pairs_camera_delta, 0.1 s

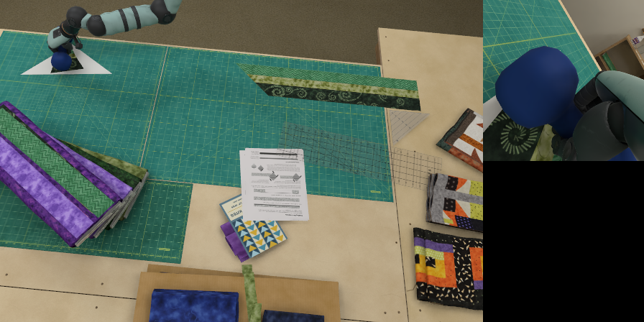R -720 -439 1624, -9 23 97, -98 16 -13, 0, tips 16 39 121, 21 54 124, 5 49 123, -12 58 122, -32 67 109. Base. Camera 1296, 4 -47 -88

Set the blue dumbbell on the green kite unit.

position x=-1 y=-1 z=-3 rotation rx=+0.2 ry=-0.2 rz=+0.0 thumb thumb_x=+4 thumb_y=+30 thumb_z=-15 index index_x=-2 index_y=-21 index_z=-10 middle middle_x=+0 middle_y=-4 middle_z=-2 ring ring_x=+1 ring_y=-5 ring_z=-2 little little_x=+0 little_y=-3 little_z=-1 | base forward=+0 left=+0 turn_left=+0.0
